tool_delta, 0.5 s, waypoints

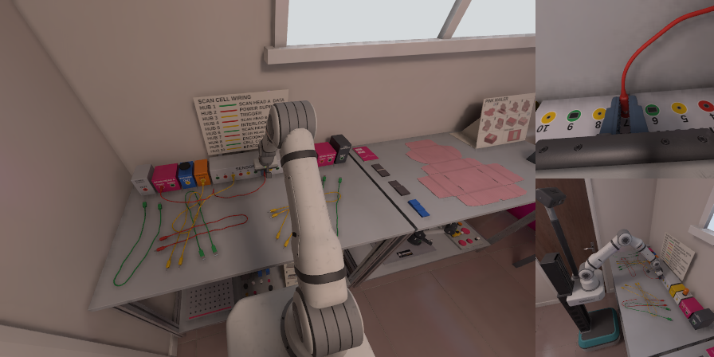R -19 677 739, -8 93 35, -97 0 -24, 11. Base. Camera 727, 0 70 72, 100 0 0

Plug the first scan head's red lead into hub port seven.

R486501505500499501489 B501500500
